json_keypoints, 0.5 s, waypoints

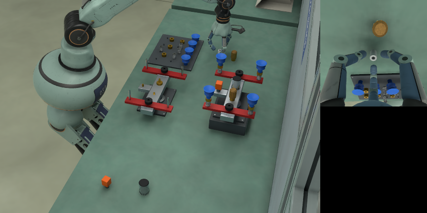R 529 272 41, 0 0 -100, -54 -84 0, 40, tips 0 -28 147, 24 13 146, -24 14 146. Base. Camera 780 -1466 1230, -22 71 -66, 96 29 -1
{"arm": {"points": [529.6, 272.2, 161.0, 545.6, 297.1, 40.9, 513.1, 247.0, 41.0], "thumb": [0.0, -28.0, 146.8], "index": [24.2, 13.5, 146.1], "middle": [-24.1, 14.1, 146.4]}, "base": [0.0, 0.0, 0.000]}

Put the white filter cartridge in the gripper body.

{"arm": {"points": [530.2, 271.4, 146.8, 546.3, 296.5, 26.7, 513.6, 246.1, 26.8], "thumb": [0.0, -28.4, 146.8], "index": [24.4, 13.8, 146.4], "middle": [-24.4, 14.5, 146.5]}, "base": [-0.1, 0.0, 0.000]}
